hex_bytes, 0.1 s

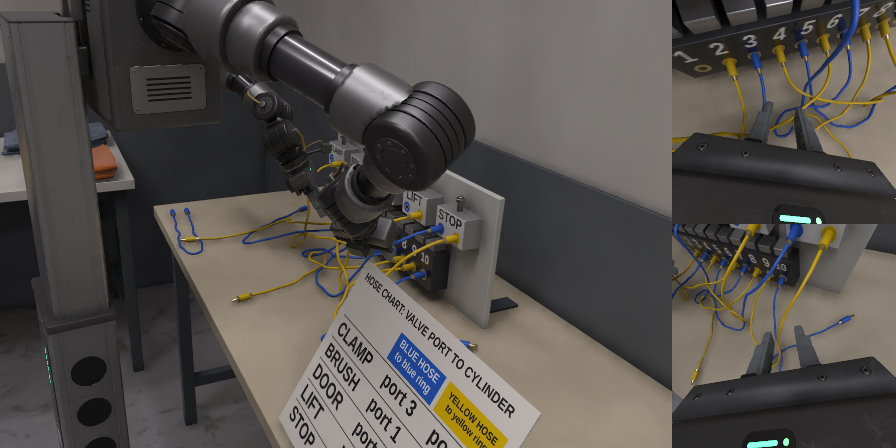R 97 493 1097, 35 71 61, 87 0 -49, 30. L -17 564 1507, 51 86 -3, -8 1 -100, 30. Base. Camera 687, 1 37 93, 100 -3 0

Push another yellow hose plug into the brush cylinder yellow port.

800800800800800800BB17C38B67D27367DF970B99800800800
